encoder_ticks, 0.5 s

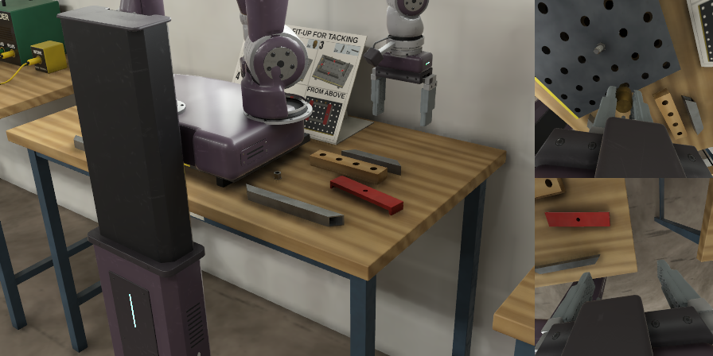R joints 41 -1 19 131 0 31 -41, 245 -350 1118, -1 1 -100, 0 -100 -1, 94. L joints -15 17 34 111 1 17 63, 360 107 1013, 1 -1 -100, 76 -65 2, 24. Torso joints 834. Base. Camera -872 -970 1603, 68 59 -44, 64 -77 -5
2514,2032,2269,3540,2046,2406,1583,94,1878,2236,2435,3315,2061,2243,2769,24,834,0,0,2048

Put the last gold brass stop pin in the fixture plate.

2513,2032,2270,3541,2044,2405,1586,94,2185,2196,2459,3380,2050,2198,2473,0,834,0,0,2048
